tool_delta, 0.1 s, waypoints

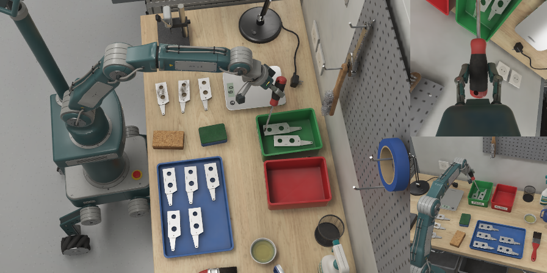R 149 1555 874, 59 80 -7, -48 42 77, 33. Base. Camera 1814, -5 91 42, 100 5 0

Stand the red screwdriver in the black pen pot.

R499501499500500500467 B500498500
